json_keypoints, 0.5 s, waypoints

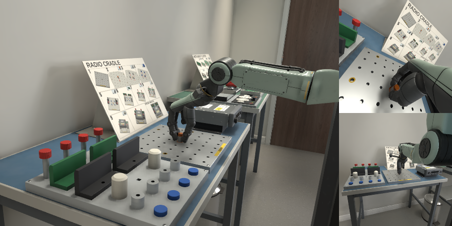R 306 -374 860, 0 -3 -100, 34 -94 2, 12, tips 20 41 149, 30 73 150, 8 73 150, -13 52 67. Base. Camera 737 384 1157, -44 -87 -24, -90 44 5
{"arm": {"points": [306.2, -370.5, 980.1, 300.3, -358.5, 859.8, 311.3, -388.6, 860.5], "thumb": [20.3, 41.5, 148.7], "index": [30.3, 72.7, 149.9], "middle": [7.6, 72.5, 149.8], "ring": [-13.5, 51.8, 67.1]}, "base": [0.0, 0.0, 0.000]}

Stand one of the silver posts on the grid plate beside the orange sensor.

{"arm": {"points": [323.9, -335.7, 1020.1, 317.0, -313.0, 899.8, 329.9, -362.3, 900.5], "thumb": [19.3, 31.8, 148.7], "index": [30.1, 81.7, 149.7], "middle": [7.6, 81.8, 149.8], "ring": [-13.4, 48.8, 78.3]}}
